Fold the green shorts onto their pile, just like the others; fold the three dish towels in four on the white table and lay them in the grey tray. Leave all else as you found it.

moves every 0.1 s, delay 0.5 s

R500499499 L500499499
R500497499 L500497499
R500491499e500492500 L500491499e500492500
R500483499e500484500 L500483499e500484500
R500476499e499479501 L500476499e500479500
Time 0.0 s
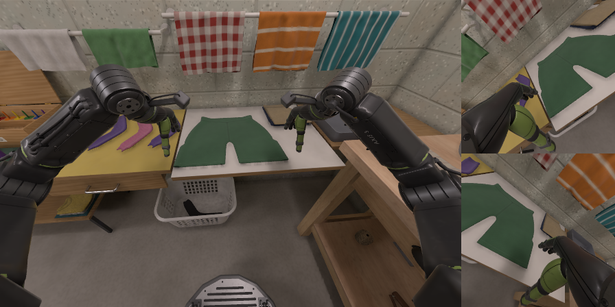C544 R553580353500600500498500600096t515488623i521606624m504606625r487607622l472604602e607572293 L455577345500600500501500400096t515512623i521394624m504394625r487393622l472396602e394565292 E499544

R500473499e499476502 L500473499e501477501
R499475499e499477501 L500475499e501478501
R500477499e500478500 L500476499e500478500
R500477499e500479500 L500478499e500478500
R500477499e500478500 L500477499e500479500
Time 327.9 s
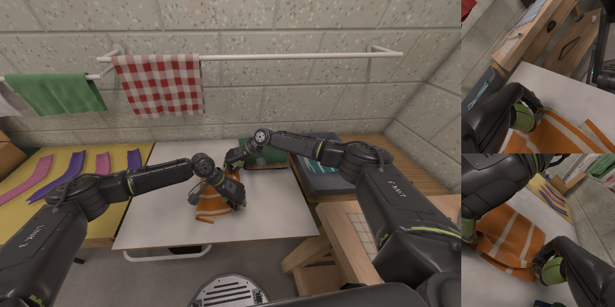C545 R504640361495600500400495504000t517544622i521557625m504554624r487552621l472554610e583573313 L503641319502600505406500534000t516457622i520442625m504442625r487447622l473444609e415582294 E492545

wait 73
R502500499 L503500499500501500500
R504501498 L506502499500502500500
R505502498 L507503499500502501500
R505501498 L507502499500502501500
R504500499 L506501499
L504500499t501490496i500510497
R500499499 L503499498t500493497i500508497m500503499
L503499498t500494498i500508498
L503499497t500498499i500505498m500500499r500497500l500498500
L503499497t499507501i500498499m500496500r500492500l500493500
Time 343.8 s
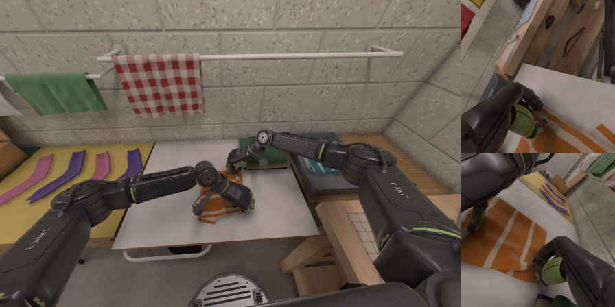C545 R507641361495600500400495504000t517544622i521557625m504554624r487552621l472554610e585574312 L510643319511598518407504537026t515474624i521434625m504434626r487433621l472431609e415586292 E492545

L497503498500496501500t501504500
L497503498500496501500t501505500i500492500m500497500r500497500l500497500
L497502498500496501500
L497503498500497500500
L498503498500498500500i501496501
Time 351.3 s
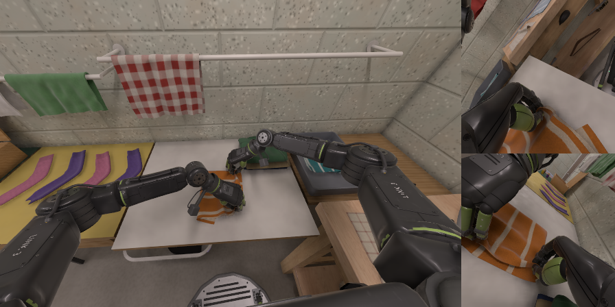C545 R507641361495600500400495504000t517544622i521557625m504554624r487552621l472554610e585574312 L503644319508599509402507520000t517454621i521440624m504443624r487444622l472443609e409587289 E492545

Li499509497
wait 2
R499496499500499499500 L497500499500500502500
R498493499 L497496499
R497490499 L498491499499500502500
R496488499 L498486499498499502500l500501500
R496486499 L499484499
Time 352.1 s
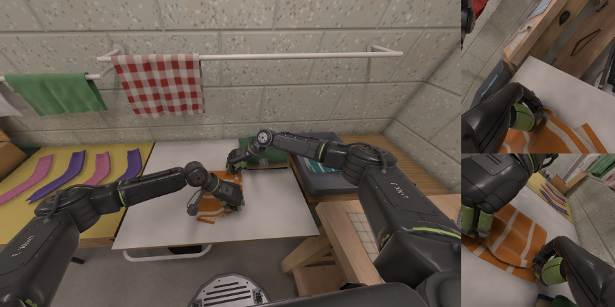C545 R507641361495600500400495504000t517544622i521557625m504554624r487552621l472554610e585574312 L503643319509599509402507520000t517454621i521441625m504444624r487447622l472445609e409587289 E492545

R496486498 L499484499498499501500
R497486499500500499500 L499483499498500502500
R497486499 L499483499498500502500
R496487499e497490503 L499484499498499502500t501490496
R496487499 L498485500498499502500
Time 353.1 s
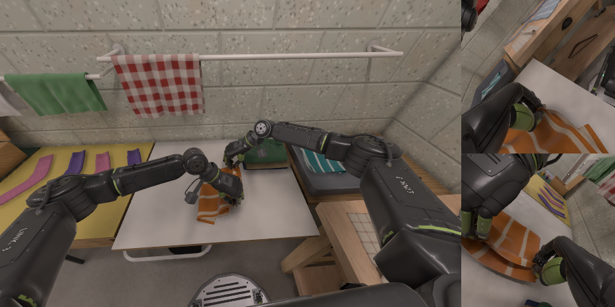C545 R504631360496600500400496503000t517544622i521557625m504554624r487552621l472554610e584568314 L502632319503600504402502518000t517454621i521441625m504445624r487447621l472445609e409580292 E492545

Ll501501500
Lr500501500
Lt500489495i499511496m500505498
hold
hold
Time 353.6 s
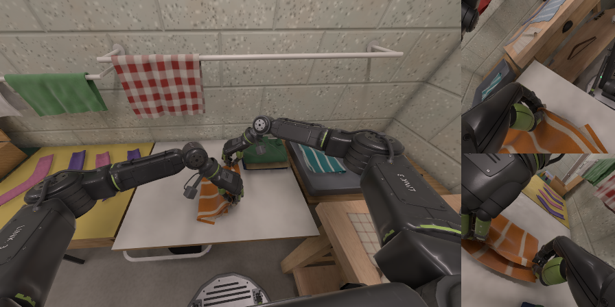C545 R503627360497600500400497503000t517544622i521557625m504554624r487552621l472554610e584566314 L501628319501600502402501518000t517455621i521442625m505445625r487448621l472445609e410578293 E492545

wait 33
R499492499 L498493499
R497486499 L497486500
R496482500 L497482500
R496482500500499499500 L498481499
R496480500 L498480499
R496479500 L497479500499499501500e498486503
R496478499 L497477500
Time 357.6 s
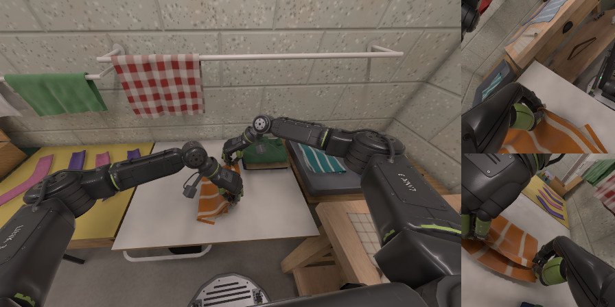C545 R503625361497600500400497503000t517544622i521557625m504554624r487552621l472554610e584565314 L501626319501600501402501518000t517455622i521441625m504446625r487449621l473446609e409577293 E492545

R497477499500500499500 L498477500
R497475500 L498476500
R497475500500499499500e494486503 L498475500
R497475500e495485503 L498474499
R498474500501500499500 L498473500
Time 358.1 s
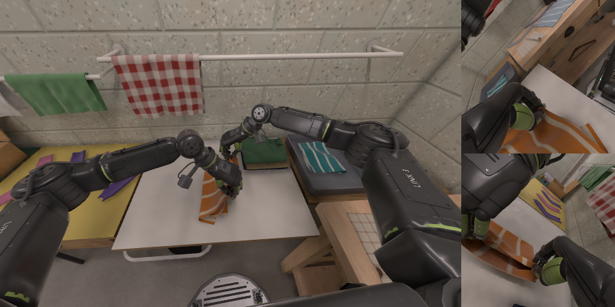C545 R501615361498600500400498502000t517544622i521557625m504554624r487552621l472554610e583561315 L499616320500600501401500517000t517455622i521441625m504446625r487449621l473446609e408572294 E492545

R499474500 L499474500
R499473500500500499500 L500473500
R500474500 L500474499
R499474500 L500474500499500500500
R499474500500500499500 L500474500e504484503
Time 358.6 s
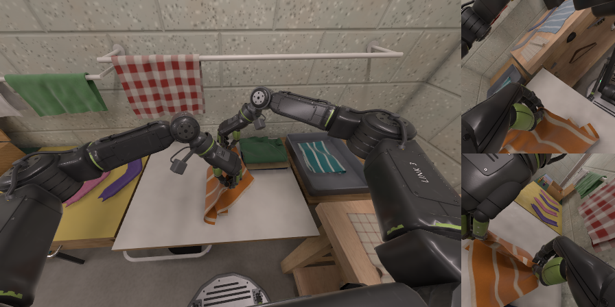C545 R499603362499600500400499501000t517544622i521557625m504554624r487552621l472554610e581554316 L499603320500600501401500517000t517455622i521441625m504446625r487449621l473446609e408565295 E492545

R500475500 L501475499
R500475500500500499500 L501476499
R500477499 L501477499
R500477500500500499500 L500476500
R501478499 L501478500
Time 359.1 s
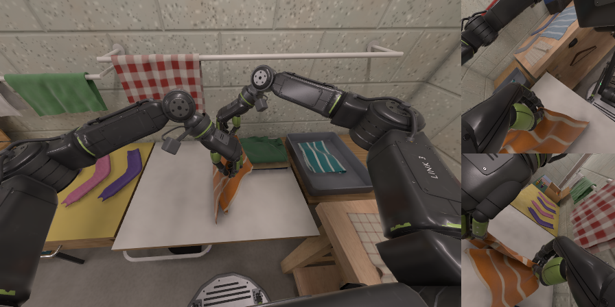C545 R499590362500600500400500501000t517544622i521557625m504554624r487552621l472554610e580548317 L498591321500600500401500517000t517455622i521441625m504446625r487449621l473446609e409559297 E492545

R501479499500500499500e494487499 L501480500
R501481499 L501481499
R501482500 L501482499
R500484500 L501484499e504490501
R500491499500500499500 L501490499e502492500
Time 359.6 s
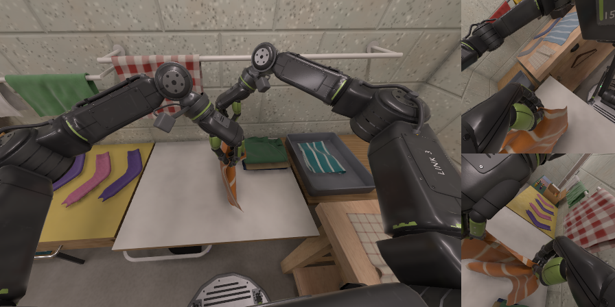C545 R500578363502600500400502502000t517544622i521557625m504554624r487552621l472554610e577542317 L499579321500600500401500517000t517455622i521441625m504446625r487449621l473446609e411552298 E492545

hold
hold
hold
hold
hold
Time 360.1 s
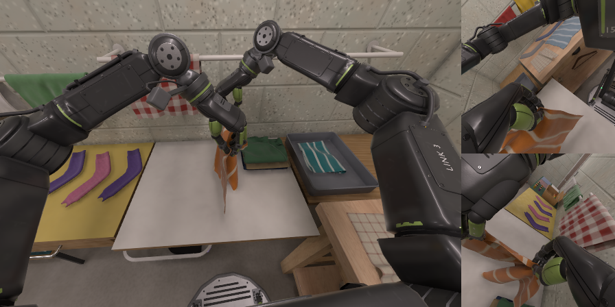C545 R500568363503600500400503501000t517544622i521557625m504554624r487552621l472554610e575536316 L500568321500600500401500517000t517455622i521441625m504446625r487449621l473446609e413546298 E492545

hold
hold
hold
hold
hold
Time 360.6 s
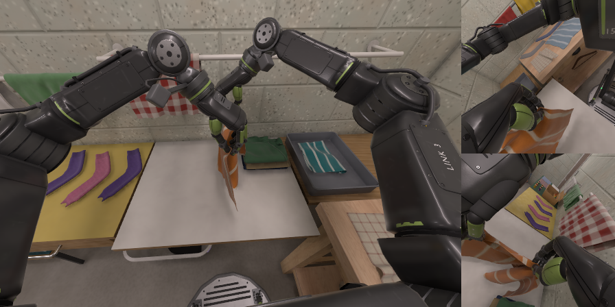C545 R500568363503600500400503502000t517544622i521557625m504554624r487552621l472554610e575536316 L500568321500600500401500517000t517455622i521441625m504446625r487449621l473446609e413545298 E492545

hold
hold
hold
hold
hold
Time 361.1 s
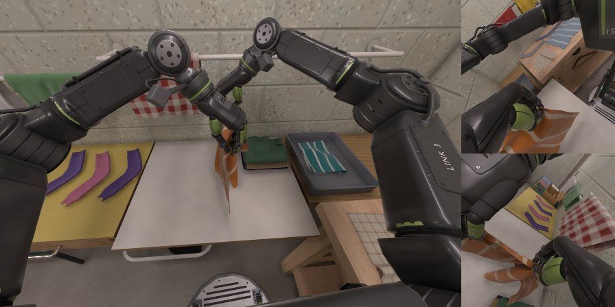C545 R500568363503600500400503502000t517544622i521557625m504554624r487552621l472554610e575536316 L500568321500600500401500517000t517455622i521441625m504446625r487449621l473446609e413545298 E492545

hold
hold
hold
hold
hold
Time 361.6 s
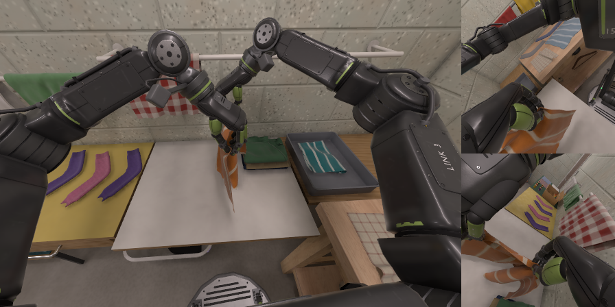C545 R500568363503600500400503502000t517544622i521557625m504554624r487552621l472554610e575536316 L500568321500600500401500517000t517455622i521441625m504446625r487449621l473446609e413545298 E492545

hold
hold
hold
hold
hold
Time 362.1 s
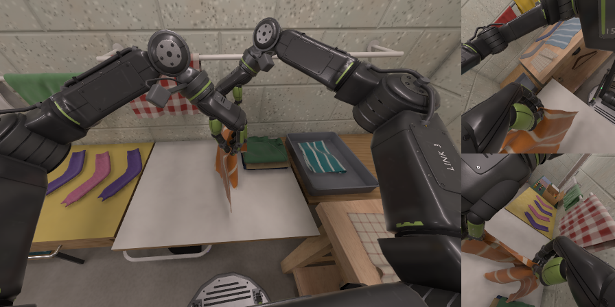C545 R500568363503600500400503502000t517544622i521557625m504554624r487552621l472554610e575536316 L500568321500600500401500517000t517455622i521441625m504446625r487449621l473446609e413545298 E492545

hold
hold
hold
hold
hold
hold
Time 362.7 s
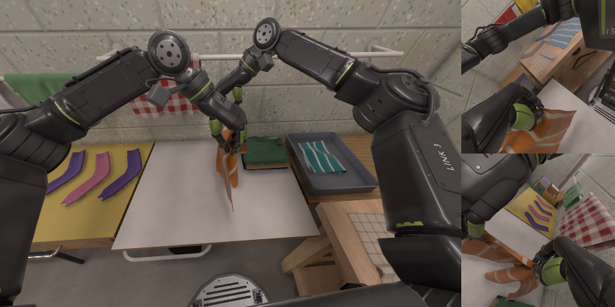C545 R500568363503600500400503502000t517544622i521557625m504554624r487552621l472554610e575536316 L500568321500600500401500517000t517455622i521441625m504446625r487449621l473446609e413545298 E492545

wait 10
R488496498501501501500 L488497498501499500500
R477493498501503502500 L476495498501498500500
R471493497500503502500 L470494498500498500500
R470494497500503502500 L470495498500498500500
R470495498501504502500e481496502 L471496498
R472495498501504502500e480495502 L472497499500499500500
R473496498501504502500e479495502 L472497499500499500500
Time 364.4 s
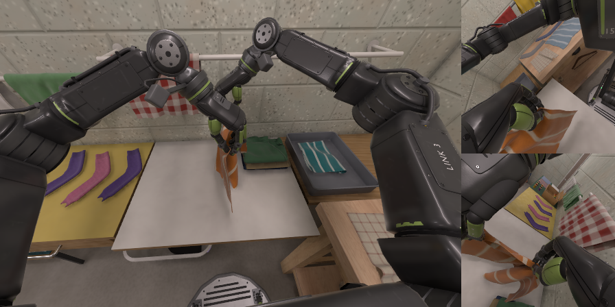C545 R498567363503600500400503502000t517544622i521557625m504554624r487552621l472554610e574536316 L498567321500600500401500516000t517455622i521441625m504446625r487449621l473446609e411545298 E492545

R473498498501504502500 L472498498
R471498498501504503500 L471499498500499501500
R470498498500504503500 L470499499
R468500498500504503500 L467499499e482503484
R465501498501505503500 L465500499e482503483
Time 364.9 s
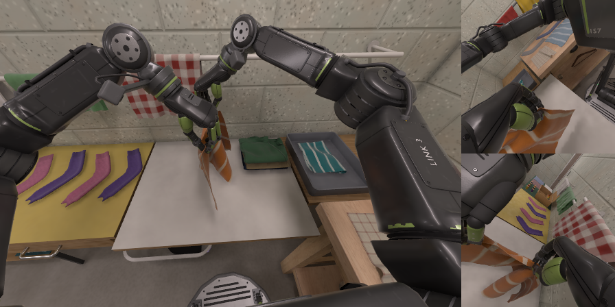C545 R483565363499600501400499509000t517544622i521557625m504554624r487552621l472554610e564534318 L483566321500600501401500513000t517455622i521441625m504446625r487449621l473446609e401547291 E492545

R463502498501506502500 L463502498e482503481
R464502498501505502500e468500495 L464503498499500500500
R468503498501505503500 L466503498
R472501499502505503500 L472502499
R481506499501503502500 L480506499
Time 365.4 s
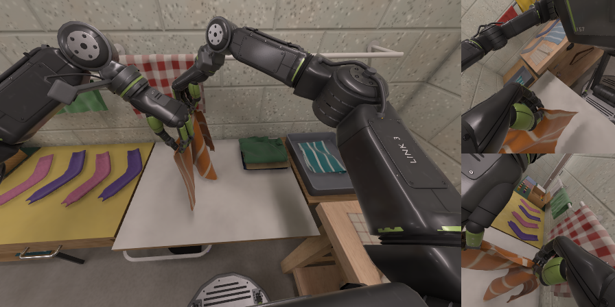C545 R467565363495600501401495516000t517544622i521557625m504554624r487552621l472554610e553533318 L466566321500600501401500512000t517455622i521441625m504446625r487449621l473446609e391549284 E492545

R489506499 L488506500
R498512499 L498512499
R506518498 L507518499
R513524499500498499500 L513524499
R516527499500497499500 L516527499
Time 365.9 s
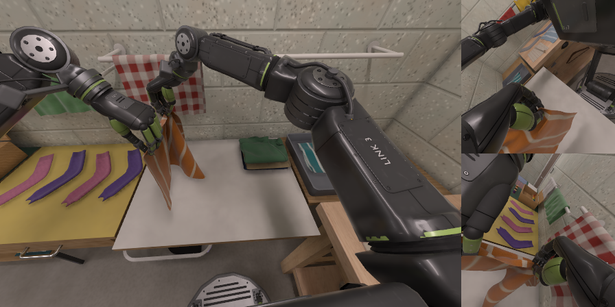C545 R448566363491600503404491525000t517544622i521557625m504554624r487552621l472554610e539533317 L448568321501600500401500512000t517455622i521441625m504446625r487449621l473446609e383551274 E492545

R518527499499497499500 L518527499
R519525499499497499500e515511504 L519525499
R521523499500497499500 L521524499
R524523499500497498500 L523523499
R526523499500497499500 L525523499
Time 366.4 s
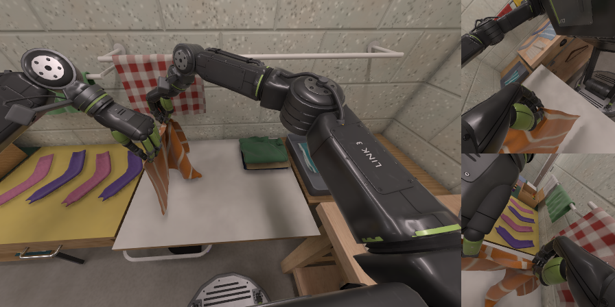C545 R447575363491600503404490525000t517544622i521557625m504554624r487552621l472554610e539537318 L447576321500600500401500512000t517455622i521441625m504446625r487449621l473446609e381555272 E492545

R527524499500497499500 L527523499
R527523499500497499500 L527523499e510509510
R526523499499496499500 L526523499e512509511
R525523499499497499500 L525523499501500500500e512509511
R524524499500497499500 L525523499
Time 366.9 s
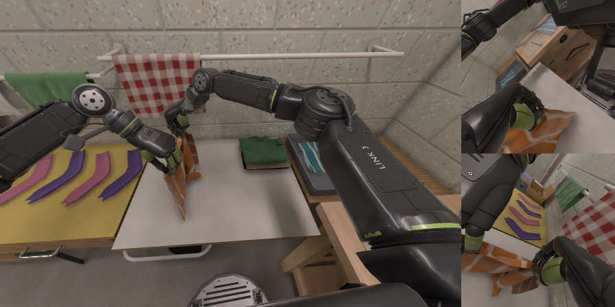C545 R457589363493600502402493520000t517544622i521557625m504554624r487552621l472554610e549544320 L457590321500600500401500512000t517455622i521441625m504446625r487449621l473446609e384561275 E492545

R525524499500497500500 L525524499
R525523499500498500500 L524524499
R525524499500498500500 L524524499
R524524499500497500500e514513497 L524524499
R523524499 L524524499
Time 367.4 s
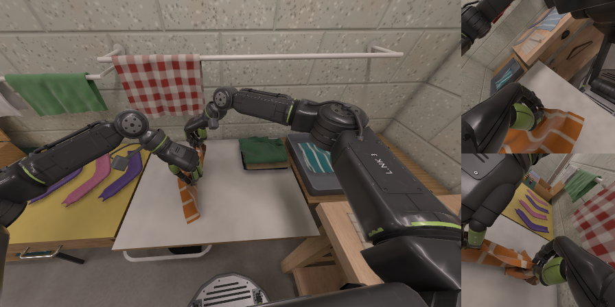C545 R470602363495600501401495514000t517544622i521557625m504554624r487552621l472554610e560552321 L470603321500600500401500512000t517455622i521441625m504446625r487449621l473446609e389567281 E492545

R523523499500498500500 L523523500
R523522499500498500500 L522522499
R522520499500498500500 L522521499
R521519499 L521519499
R521518499500499500500 L520518499
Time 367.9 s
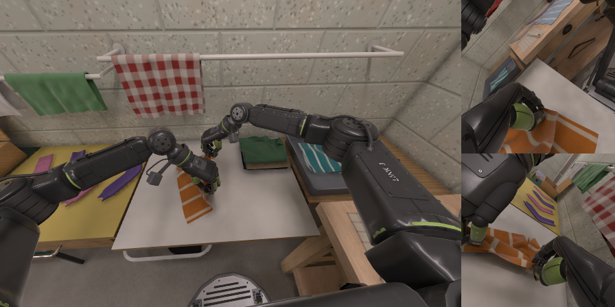C545 R483616363495600501401495509000t517544622i521557625m504554624r487552621l472554610e570560319 L483617321500600500401500512000t517455622i521441625m504446625r487449621l473446609e397573286 E492545

R520517499500498500500 L520518499
R519517499 L520517499
R519516499500499500500e507507495 L519516499e517506506
R518514499 L517514499
R511508499 L510507499
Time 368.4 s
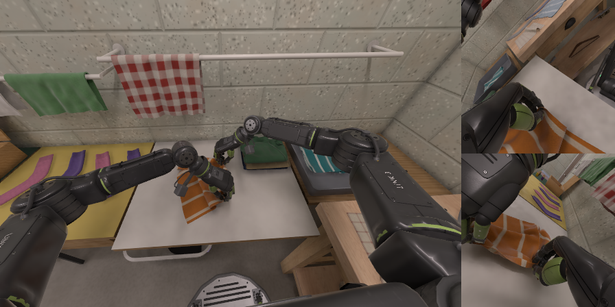C545 R495628363495600501400495506000t517544622i521557625m504554624r487552621l472554610e578567316 L495629321500600500401500512000t517455622i521441625m504446625r487449621l473446609e406580290 E492545

hold
hold
hold
L499499499
hold
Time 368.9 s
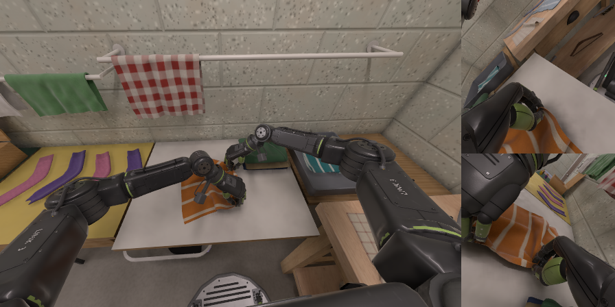C545 R505637363494600501400494504000t517544622i521557625m504554624r487552621l472554610e583572313 L505639321500600500401500512000t517455622i521441625m504446625r487449621l473446609e415585293 E492545

hold
hold
hold
hold
hold
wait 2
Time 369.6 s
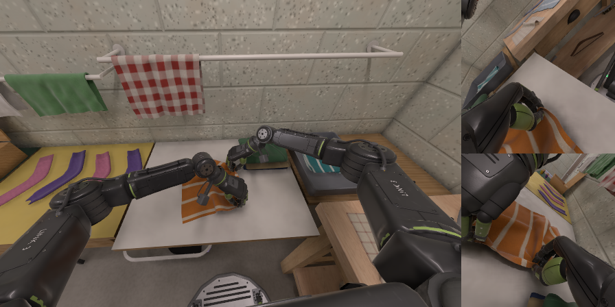C545 R506638363495600501400495504000t517544622i521557625m504554624r487552621l472554610e584572313 L506639321500600501401500512000t517454622i521441625m504446625r487449621l473446609e415585293 E492545

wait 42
R500500497 L504499497
R501501496 L508500496
R502502496500499499500 L511500495
R502502496 L511500494500499500500
R501502495 L511500494
R501502495 L511500494500499500500
R500501496 L511500495500498499500
R500500497 L511501495
R500499497t500507498i500492498m500499500r500501500l500502500 L510501495500498500500
Rt499495501i500501500m500505501r500508500l500507500 L508501495500497500500
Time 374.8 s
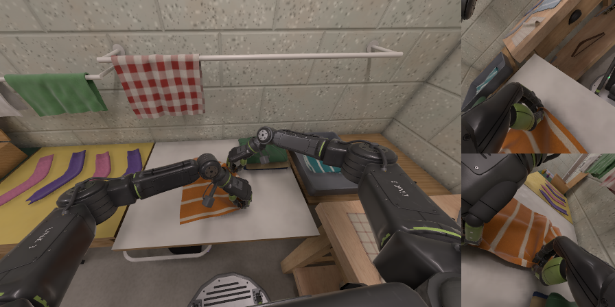C545 R507639362495600501400495503000t517544622i521557625m504554624r487552621l472554610e584573313 L509640320500600500401500512000t517454622i521441625m504446625r487449621l473446609e418586294 E492545

R500499498t498484502i500509500m500512501r500511500l500511500 L507501496500495500500
R499499498t498487502i499506500m500508501l499509500 L507501496500495500500
Rt499483501i499515500m500514500r500510500l500513500 L507501496500496500500
R499498499t500493501i499510500m500508500l501507500 L507500496500496500500
R499496499t500493500i499514500m500511499r500508500l501508500 L507500497500497499500t500493497i499508497m500503498r500499500l500499500
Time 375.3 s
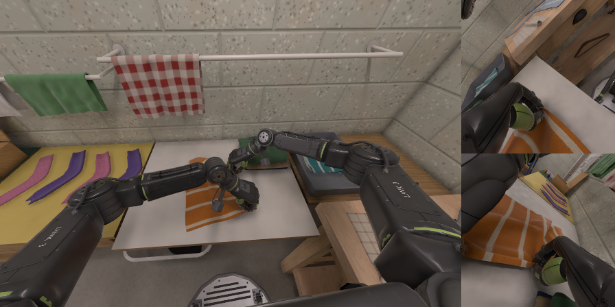C545 R508640360495600500400495503000t517544622i521557625m504555624r487552621l472554610e585573312 L516640317500600500400500508000t517455622i521441625m504446625r487449621l473446609e422587295 E492545

R499493499i500504500m500503500r500506500 L506499499500498499500t499504501i499502499m500497500r500494500l500495500
R500491499t500497500i501500500m500499500 L505499499500498500500t498511502i500498500m500493500r500492500
R500489499500501500500 L506499499t498515503i500496500m501491501r500492500l500491500
R500487499t500504500i501500500m500501500r500498500l500498500 L506499498501499500500t499515502i500492501m500491501r500491500l500493500
R500487499t500500501i500499500m500499500r500500501l500500499 L505499498t500508501r500493500l500492500
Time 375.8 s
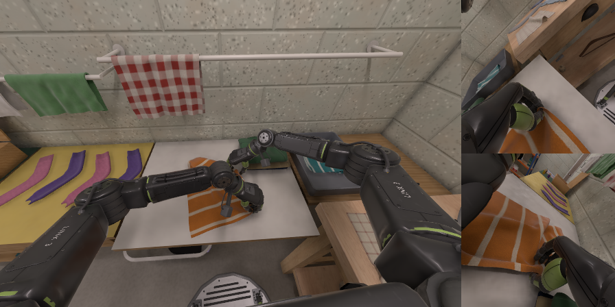C545 R508641360495600500400495503027t515527624i521567625m504569625r487566621l472569610e586573312 L520642316500600500400500501000t517455622i521442625m504446625r487449621l473446609e425588295 E492545

R499487498500501500500t500499500 L504499499500499500500t500507500i500493500m500493500r500491500l500492500
R499489498r500501500l500501500 L503499499l500493500
R499493499 L502499499m500497500
Lr500499500
R499498499
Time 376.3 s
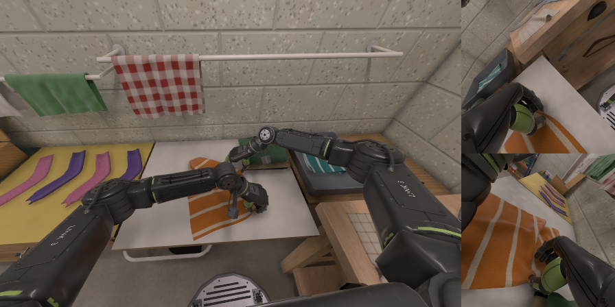C545 R508636360495600500400495504036t515522624i521573625m504573625r487573621l473574610e587571312 L524642316500600500400500497016t515469624i521438625m504437625r487439621l473437609e427589295 E492545

hold
hold
hold
R502487499500502500500t500499500i500501500m500502500r500501500l500501500 L498485498500498500500t500502500i500498500m500498500r500499500l500498500
R504476499500505500500t500498500i500502500r500502500l500502500e508484499 L497471498500495500500t500503500i500497500m500497500r500497500l500497500e494485506
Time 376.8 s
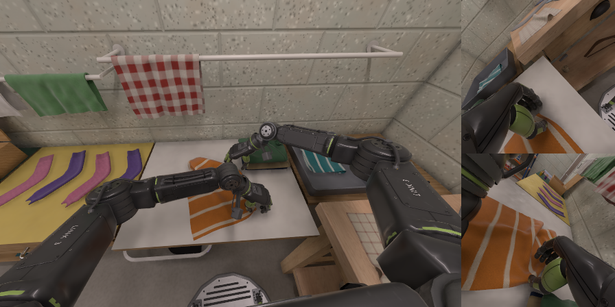C545 R508632360495600500400495505036t515521624i521572625m504572625r487573622l473574609e588569312 L526642316500600500400500496030t515475624i521431625m504431626r487430621l473429609e429589296 E492545

R505471499500507500500 L496466498501493500500l500497500e492481507
R504474498500508500500 L495470497501493500500t500502500i500498500l500498500e492486504
R505480497500508500500 L493477497500491500500
R507486497500509500500 L490484498500489500500t500502500i500499500m500499500r500499500l500499500
R508491495500510500500 L486488497500488500500
R509492493499511499500 L482489496500487500500i500499500m500499500r500499500l500499500
R510493490499512499500 L478490496500486500500
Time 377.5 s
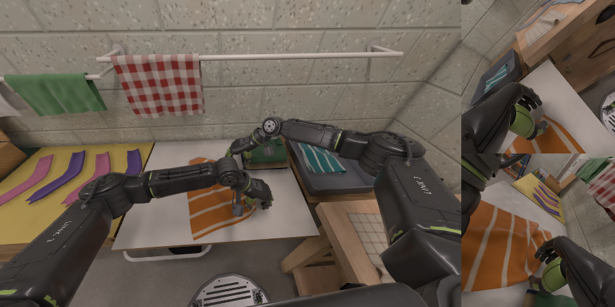C545 R509624360495600501401495511039t515520624i521574625m504574625r487574622l473576609e591563311 L525632315500600500400500490035t515478624i521428625m504428626r487428621l473426609e427584298 E492545

R510493487500513499500 L474491496500484500500m500499500r500499500l500499500
R511494485500513498500 L472492496500483500500
R511495483499513498500 L469493496500482500500
R510496482499514498500 L468494497500482500500
R508497481499514498500 L467494497500481500500t501501500l500499500
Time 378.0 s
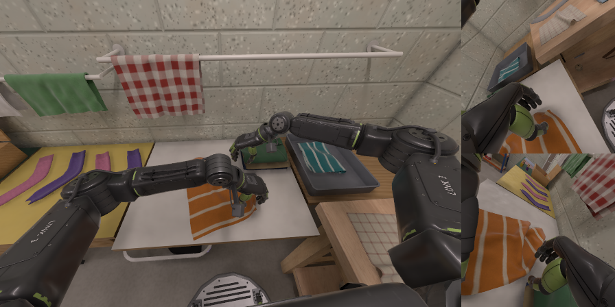C545 R514617358495600501404495528039t515520624i521574625m504574625r487575622l473576609e598558308 L519624314500600500405500470038t514480624i521427625m504427626r487426621l473425609e420581297 E492545

R506497481499514499500e507493493 L467496497500482500500
R504498481499514499500 L468497497500482500500
R501499480499514499500 L470498497500482501500
R500502480499514499500 L471500497500483501500
R499503480499514499500 L473501497500484500500e484499488
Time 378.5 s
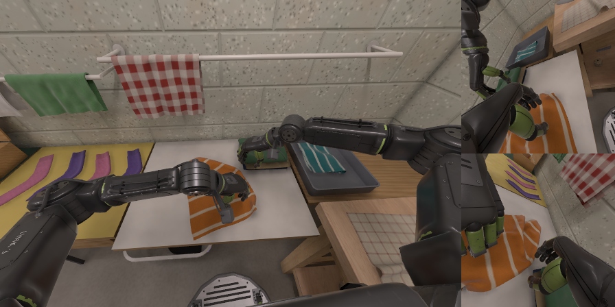C545 R520615351498600501414498551040t515520624i521574625m504574625r487575622l473576609e606553302 L503620313500600500419500442039t514480624i521426625m504426626r487425621l473424609e408582291 E492545

R499505479499513499500 L474502497500484500500
R499507479499512499500 L475503498499484501500
R499508479499512499500 L476503498499485501500
R498510479499512499500e494505506 L477505498499486501500
R498511480499511500500 L478506498499486501500
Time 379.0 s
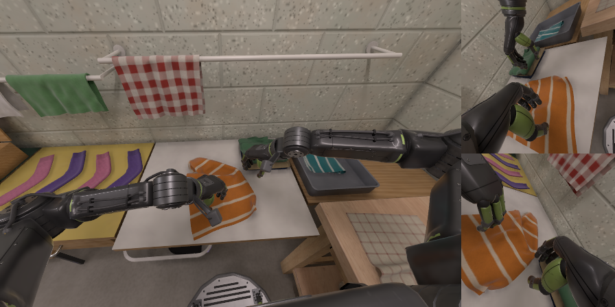C545 R522615341500600500430500571040t515520624i521574625m504574625r487575622l473576609e610552299 L487620312500600500443500418040t515481624i521426625m504426626r487425621l473423610e397583283 E492545

R498511480499510500500 L479506498499487500500
R498510480499510499500 L480506498499488500500
R498509482499509499500 L482506499499489501500
R498509484500507500500 L485505499499490501500
R499506490500504500500 L491503499
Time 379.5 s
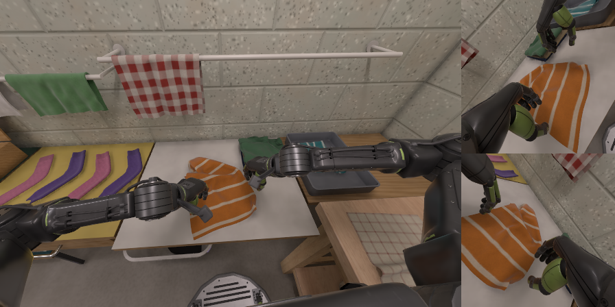C545 R522619330501600498449502586040t515520624i521574625m504574625r487575622l473576609e609555300 L474621311500600499468499405040t515481624i521426625m504426626r487425621l473423610e390583276 E492545

hold
R500499499 L500499499500500500500
L501499499
R500499499500499500500 L502499498
R499500496501495500500 L506501493502498500500
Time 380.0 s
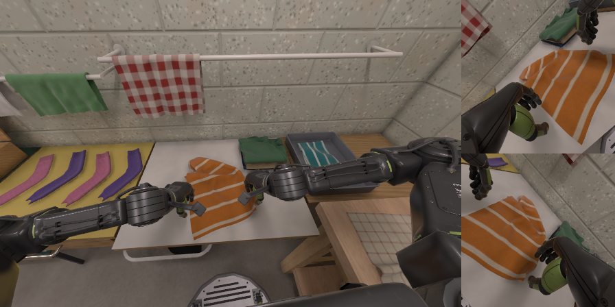C545 R521624322501600497463503593040t515520624i521574625m504574625r487575622l473576609e605560303 L465625311500600497488497401040t515481624i521426625m504426626r487425621l473423610e387584271 E492545

R499501494502491501500t501501500i500501500 L512503487503496500500t500499500l500501500
R499503492502489502500t501500500i500499500 L516506484503495500500
R498506492503488502500t500501500i500501500r500499500 L517508483503495500500m500501500r500501500e518516510
R498509493503488501500t500505500i500498500m500499500 L516510484503495500500e518516508
R498512494502489501500t500499500i500501500m500501500 L515512485503496500500
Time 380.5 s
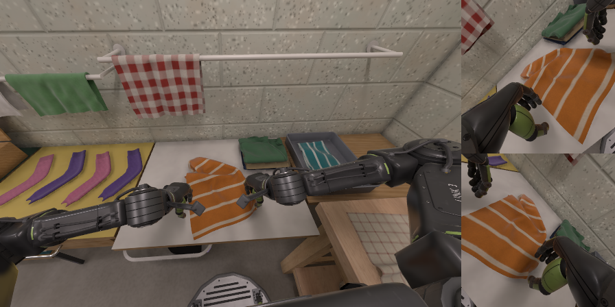C545 R521625320501600497464503593040t515520624i521574625m504574625r487575622l473576609e604561303 L464625311500600497492497400040t515481624i521426625m504426626r487425621l473423610e387585270 E492545

R498514496502491501500t500499500i500499500m500500501 L512514487502497500500
R499516497501493501500e502505497 L509516490502497500500
R499516498501496501500m500499500 L506516493
R500516499 L504517495
R499518499 L502517496
